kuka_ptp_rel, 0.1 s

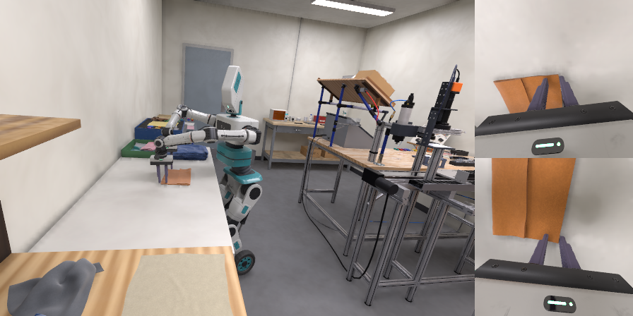R joints 107 34 -124 95 -71 62 -15, 479 -164 844, -3 10 -99, 92 -39 -7, 30. L joints 95 4 -116 47 -62 76 105, 578 57 843, -8 -7 -99, 92 -38 -5, 30. Torso joints 330. Base. Camera 953 1465 1455, -52 -80 -29, -85 52 9

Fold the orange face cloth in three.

R: PTP_REL {A1 -0.09, A2 -0.07, A3 0.00, A4 -0.11, A5 0.00, A6 -0.03, A7 -0.03}
L: PTP_REL {A1 -0.07, A2 0.03, A3 -0.02, A4 0.02, A5 -0.03, A6 -0.07, A7 -0.01}
